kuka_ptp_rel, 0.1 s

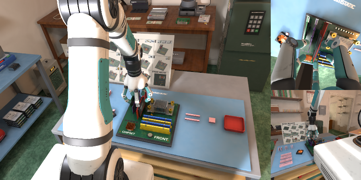R joints -7 27 113 0 39 134, 546 62 128, 2 0 -100, -60 -80 -1, 68, tips 0 -44 147, 37 -12 148, 25 34 147, -23 32 147, -39 -13 147. Torso joints 751. Base. Camera -115 -197 792, 70 28 -65, 29 -95 -10

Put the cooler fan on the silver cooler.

PTP_REL {A1 -1.76, A2 0.10, A3 -0.17, A4 0.25, A5 0.48, A6 -6.21}
GRIP(77.1)
